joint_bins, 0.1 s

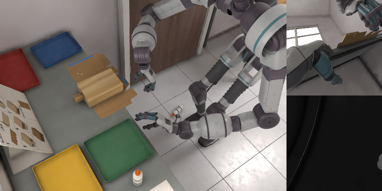R joints 56 42 -47 121 58 -98 -76, 532 -169 737, 37 -29 -88, -59 66 -47, 60, tips 21 18 153, 30 98 155, 6 99 154. L joints 21 21 -27 94 7 29 9, 636 37 678, 80 -48 -34, -30 17 -94, 101, tips 22 3 153, 30 -118 155, 6 -119 154. Torso joints 424. Base. Camera 1062 711 2030, -31 -50 -81, -87 49 3

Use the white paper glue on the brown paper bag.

128 131 126 126 135 130 109 128 128 128 128 128 128 128 128 128 128 128 128 128 128 128 128 128 215 128 128 128 128 128 128 128 128 128 128 128 128 128
